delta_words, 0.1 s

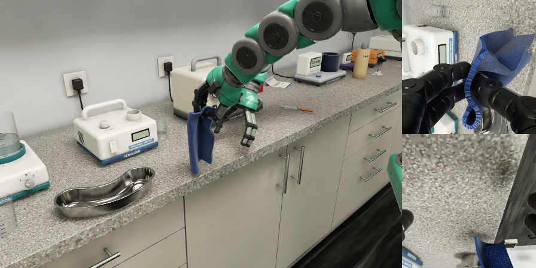R 86 421 930, -38 87 -33, 65 0 -76, 110, tips 0 -64 145, 12 63 146, -12 63 147. L -2 279 769, -46 71 54, 46 71 -54, 0, tips 0 8 146, 12 -5 147, -12 -4 148. Camera 473, -1 41 91, 100 2 0

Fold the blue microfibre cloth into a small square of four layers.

R right 0 open 1t500499500i500500501m500500500 L right 0t500475486i500518491m500520489
